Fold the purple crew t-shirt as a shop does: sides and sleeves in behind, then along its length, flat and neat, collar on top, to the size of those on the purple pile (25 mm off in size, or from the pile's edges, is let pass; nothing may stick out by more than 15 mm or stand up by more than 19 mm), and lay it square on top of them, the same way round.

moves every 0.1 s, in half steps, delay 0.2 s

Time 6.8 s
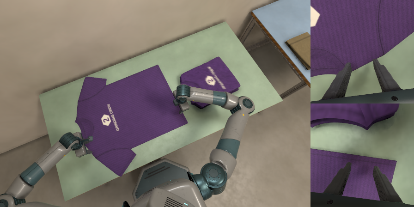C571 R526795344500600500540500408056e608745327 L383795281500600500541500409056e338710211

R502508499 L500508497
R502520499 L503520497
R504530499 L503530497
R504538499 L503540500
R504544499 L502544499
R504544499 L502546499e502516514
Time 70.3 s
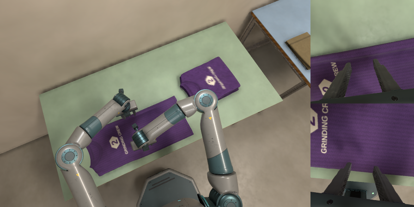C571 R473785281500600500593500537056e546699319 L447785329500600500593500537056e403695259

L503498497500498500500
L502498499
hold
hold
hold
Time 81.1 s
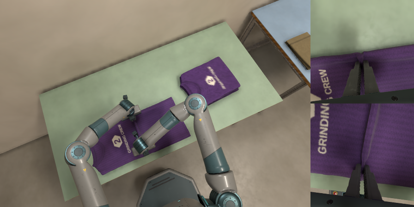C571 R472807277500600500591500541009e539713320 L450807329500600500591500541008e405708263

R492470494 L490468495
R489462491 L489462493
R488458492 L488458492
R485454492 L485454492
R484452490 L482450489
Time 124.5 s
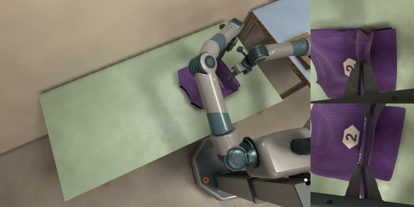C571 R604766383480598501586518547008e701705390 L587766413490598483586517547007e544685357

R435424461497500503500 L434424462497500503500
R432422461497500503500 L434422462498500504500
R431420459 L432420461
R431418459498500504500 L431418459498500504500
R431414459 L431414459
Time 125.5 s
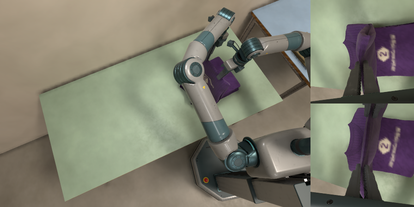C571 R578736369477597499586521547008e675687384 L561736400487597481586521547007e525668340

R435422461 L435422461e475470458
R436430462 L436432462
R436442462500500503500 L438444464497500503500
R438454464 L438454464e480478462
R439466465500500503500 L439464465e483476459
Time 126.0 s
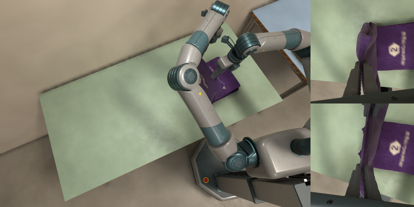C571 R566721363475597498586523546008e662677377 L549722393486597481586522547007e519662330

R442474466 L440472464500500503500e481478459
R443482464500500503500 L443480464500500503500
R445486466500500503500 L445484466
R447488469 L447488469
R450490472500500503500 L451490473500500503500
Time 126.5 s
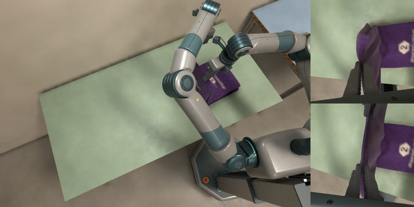C571 R554714357474597497585524546008e650673369 L537714387485597479585523546007e514658321

R457492474 L458492475
R462494477500502503500 L464494476498500504500
R470496481 L469494479
R477496483500500503500 L476496484
R485496489 L485496489
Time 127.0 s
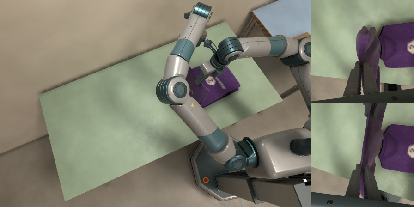C571 R543712351473596497585525546008e641672363 L526712381484596479585525547007e508658316

hold
hold
R503498497
hold
hold
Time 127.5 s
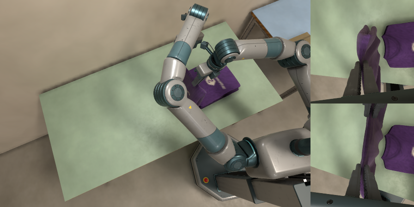C571 R539712349473596497585526546008e638672361 L523712379483596479585526546007e506659314

hold
hold
R506498498 L506498498
R506496498 L507496499
R506496498
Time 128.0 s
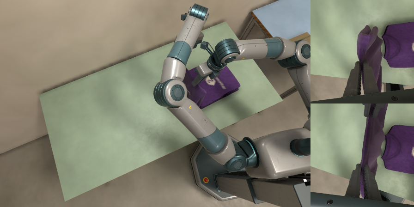C571 R539712349472596497585526546008e638672362 L522712379483596479585526546007e506659314

hold
hold
hold
hold
hold
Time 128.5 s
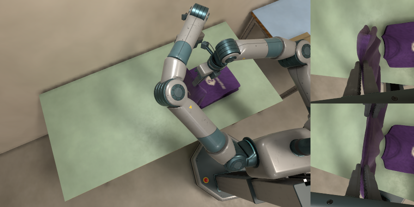C571 R539712349472596497585526546008e639672362 L523712379483596479585526546007e507659314

hold
hold
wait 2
B499503500
B497513500
B494527500
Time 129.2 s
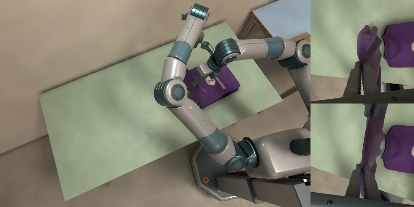C571 R539712349472596497585526546008e639672362 L523712379483596479585526546007e507659314

B491540500
B488549501
R495500494 B487555501
B487555500
B488551500
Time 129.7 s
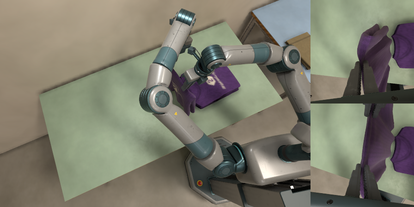C571 R526712343472596497585526546008e624672355 L509712373482596478585526546007e492659307

B490543500
B493532500
B496518500
hold
hold
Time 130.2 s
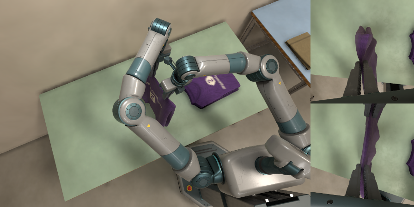C571 R501712332473596497585526546008e602672346 L484712362483596479585525546007e470659298

hold
hold
hold
hold
hold
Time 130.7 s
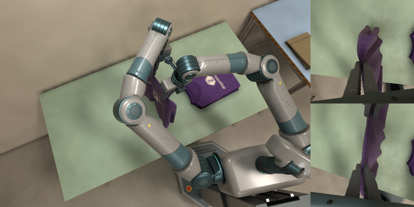C571 R502712332472596497585526546008e601672345 L486712362482596478585526546007e469659297

hold
hold
hold
hold
hold
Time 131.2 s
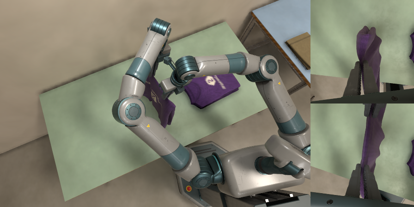C571 R501712332472596497585526546008e601672345 L485712362483596479585526546007e468659297

hold
hold
hold
hold
R508504501500502500500 L510504502502502499500
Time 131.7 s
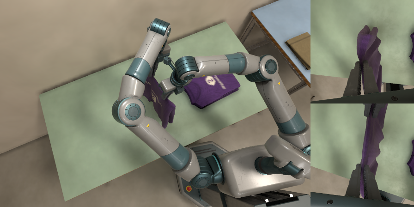C571 R501712332472596497585526546008e600672345 L485712362483596479585526546007e468659297

R514510504502502499500 L518510506
R521518509502504496500 L525518510503504497500
R526520512502504496500 L531520515502504496500
R530524514502506496500 L534522515502506496500
R533526514502506496500 L538526517502506496500
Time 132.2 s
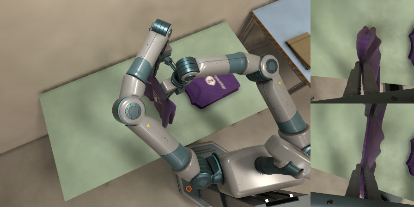C571 R503714333473596498586525545008e601672346 L487714363483596480586525545007e469659298

R536528517502506496500 L542528519502506496500
R538530517502506496500 L544530521502506496500
R542532519 L548532522
R545534519502504499500 L549534524503504497500
R548536522 L552536524
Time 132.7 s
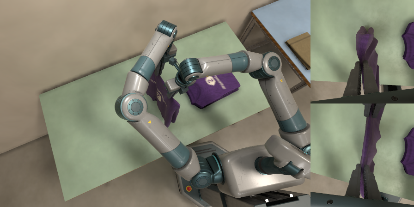C571 R508719336476597500588522543008e606674350 L493719367485597481588522543007e470661302

R554536523 L555536524502502499500
R558538524 L558538524500502500500
R560538525499502498500 L560538525e536508543
R562540526 L563538525
R563540525 L563540525
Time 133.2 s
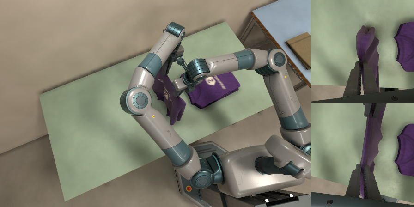C571 R518727341476597501589521541008e615678356 L504727372486597482589521541007e474663308

R563544525 L563544525
R563546525 L565546526
R565550526 L565550526
R565552526 L563550528
R565552526 L565554526
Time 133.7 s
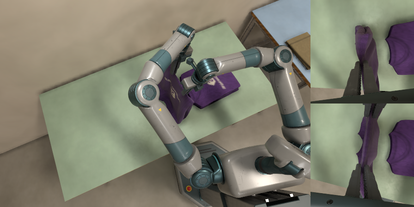C571 R528735346477597501589521540008e626683363 L514735377485597481589521541007e481665316

R565554526 L563554528
R565554526500500500500e568536524 L565556526
R563556528 L563554528
R562556526 L562556526501500502500
R562558526498500501500 L562556526
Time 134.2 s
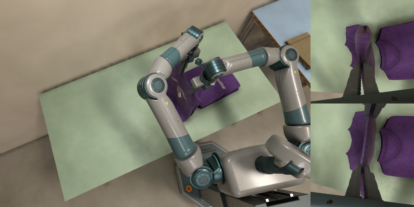C571 R541746352476597501589521540008e638690368 L527747383485597481589521541007e489670325

R560558525 L560558525
R559558523 L559556523
R556556523 L556556523498502501500
R555556521501500502500 L555556521
R552556521500500503500 L554556523500500503500e559538539
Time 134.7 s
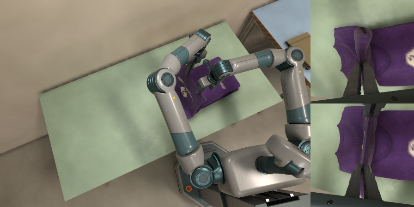C571 R552757357476597500589522540008e651698372 L537757388485597481589522541007e498676333

R551556520 L552556521e558536534
R549554521 L548554519
R547552518 L545552519501500502500
R543550516 L542550519
R540550516498500501500 L540548516
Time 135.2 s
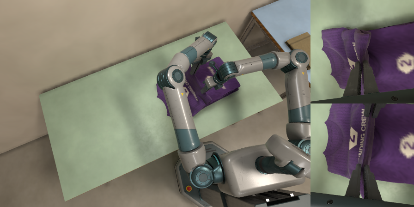C571 R563769362474597500588524540008e663706373 L548769393483597481588523541007e508682340

R537546516 L537546516500500503500
R536546514e547532497 L536546514
R533542514500500503500 L533542514
R530540511 L530540511
R528534511 L526534509
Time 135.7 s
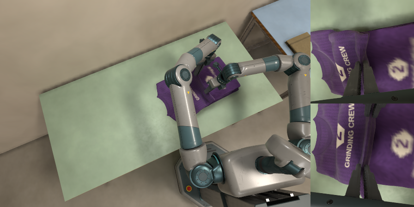C571 R570778365473596499588525540008e671714373 L556778397482596480588525540007e517689345

R523532509 L523534509
R521530509 L519530507
R518526506 L518526506
R513518502 L513518502
hold
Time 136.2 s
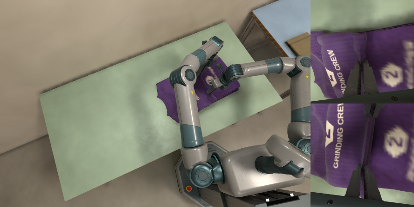C571 R575785368473596499588526540008e678718372 L560785399482596480588525540007e523695347

L502502499501500502500
hold
L499498498
hold
hold
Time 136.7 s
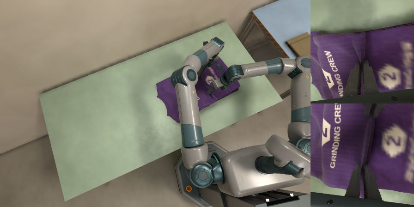C571 R576787368473596499588526540008e679720372 L562787400481596480588525540007e525697348

hold
R497500500
R496500498 L496500498
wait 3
R499498498 L499498498
hold
hold
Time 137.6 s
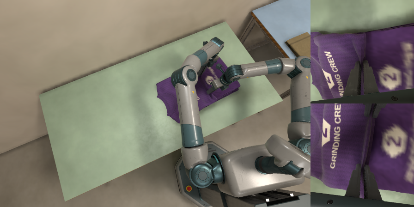C571 R576787368473596499588525540008e679720372 L562787400481596481588526541007e525697348

R499498498498500501512 L499498498497500500513
hold
hold
hold
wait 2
R502496499502500499514 L500496497503500500514
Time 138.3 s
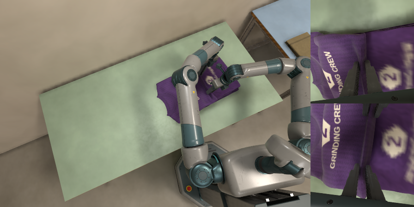C571 R576787368472596498588526540020e679720372 L562787400481596479588526540020e525698348

R504492499 L504492499
R507484502502500499506 L508484501502500499506
R510472502 L511472501
R510458502 L510458502
R508444501 L508444501
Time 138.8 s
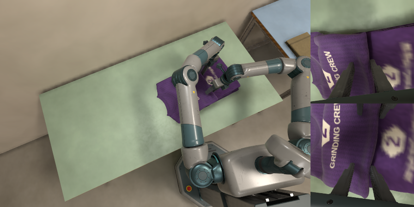C571 R577786369472596499588526540040e680720372 L562787400481596480588526540040e525697348

R502440496 L499438498
R489442491500500497500 L488440495503502497500
R479446484499500493500 L474446491506502495500
R468450478501500489500 L464448489508502494500
R460454474501500486500 L453454485509502492500
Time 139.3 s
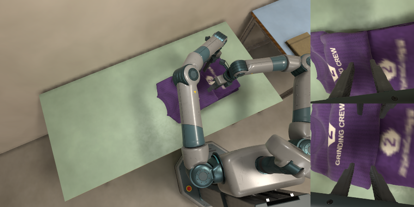C571 R578776369473596499588525540040e681714371 L563776401482596481588525540040e526693347

R453464466501500486500 L447462484509502489500
R445476463501500486500 L439476481509502489500
R438488458501500486500e400468503 L429488479509502489500
R430496455501500486500 L420498477509500489500
R422502451501500486500 L411502473509500489500
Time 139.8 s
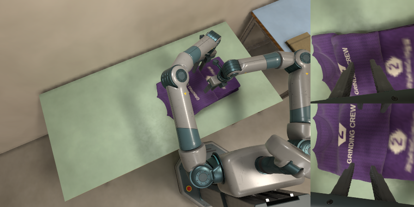C571 R569769364481598499590517540040e668706373 L554769398487598487590517540040e512685342

R415506446501500486500 L404506471509500489500
R409508443501500486500 L399508468509500489500e394498446
R408512442501498486500 L397510469511500491500e395502442
R408514442500500487500 L398512466511500491500
R412514443500500487500 L401514467509502492500
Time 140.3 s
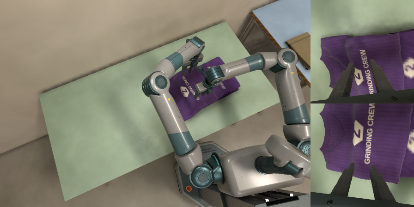C571 R554770354491600500591508540040e645702372 L536770394494600494591508541040e492683333

R416516448501500489500 L406516467508502491500
R420520452 L414522470
R426528456502498496500 L420528471505500496500
R431536459 L428536472
R436544462500500500500 L433544473
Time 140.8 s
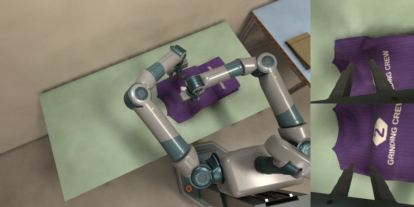C571 R536773344499600500591501540040e621701366 L517774388500600499592500540040e472685321

R443548467 L438548474
R448550470 L444550477e469526479
R454548474 L452546481e473528484
R461544476 L460544481e478524487
R472534482 L471534485
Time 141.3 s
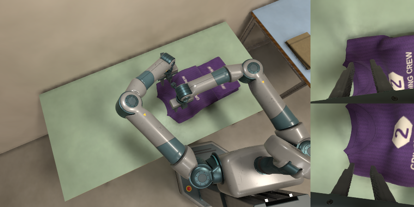C571 R524782338500600500591500540040e607707361 L504783383500600500591500541040e462690313

R482522489 L484520490
hold
L497500497
hold
hold
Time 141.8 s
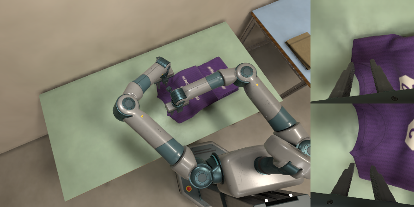C571 R520788335500600500591500540040e601711359 L499788381500600500591500541040e459693311

hold
hold
R504496499 L504496499
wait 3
R503498497
hold
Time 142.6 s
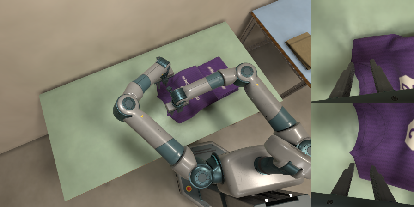C571 R520788335500600500591500541040e601711359 L499788381500600500591500541040e459693311

hold
R503502497 L503502497
R504506499 L503506497
R504516499 L502516499
R506526498 L502524499
R507536496 L500536497
R509542495 L500544497
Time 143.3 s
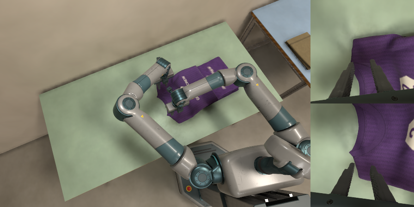C571 R520789335500600500591500541040e601712359 L499790381500600500591500541040e459694311

R509548495 L500550497
R510552497 L499550498
R509552498 L500552497500500500500
R510552497 L500550497
R507546496 L500546497
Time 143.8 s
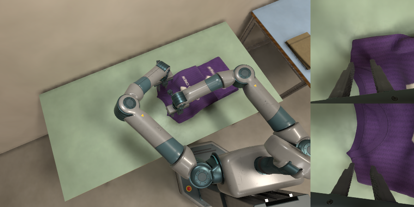C571 R521798335500600500591500541040e601716359 L499799381500600500591500541040e459698313

R507540496 L502538499
R507530496 L502528499e497534505
R506520498 L500520497e494536502
L500512497
hold
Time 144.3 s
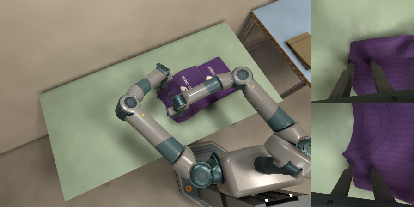C571 R522806334500600500591500540040e602722360 L499806381500600500591500541040e459703314

hold
hold
hold
R503508497498500501490 L500510497498500501490
R503508497498500501490 L500510497497500503490
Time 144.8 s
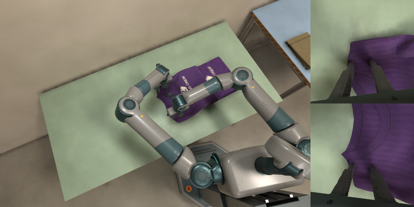C571 R522807334500600500591500541040e601722359 L499807381501600501591499541040e458706314

R502508499498500501503 L499510496
L498510494497500503503
R502508499500500500490 L498510494497500503495
R502508499500500503490
R502506499500500503500
